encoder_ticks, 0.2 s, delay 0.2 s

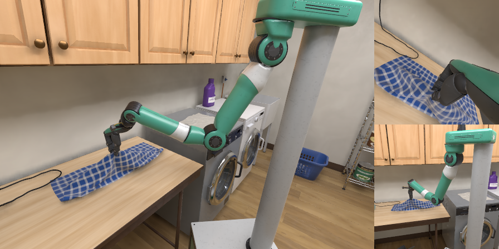R joints 7 18 94 -23 -81 35, 702 -141 896, 0 -2 -100, 71 -71 2, 0, tips 22 45 154, 29 63 155, 9 61 155. Camera 517 780 1393, -17 -92 -35, -99 15 8
2126,2250,3113,1784,1128,2450,0,22,45,154,29,63,155,9,61,155

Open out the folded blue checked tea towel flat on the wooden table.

2112,2232,3147,1780,1103,2454,0,26,80,138,28,38,143,7,50,148
